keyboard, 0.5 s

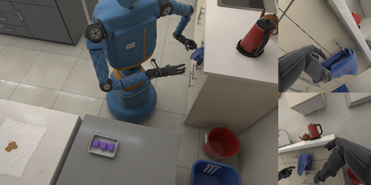R 261 1010 852, 54 48 69, 84 -38 -39, 96, tips 16 -11 122, 29 103 125, 6 105 124, -18 105 121. L 460 1171 1182, 4 9 -99, -100 0 -4, 33, tips 17 -12 124, 27 -80 125, 6 -44 75, -13 -40 67. Camera 1888, -1 85 53, 100 1 0

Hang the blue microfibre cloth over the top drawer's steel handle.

L> a1 s55
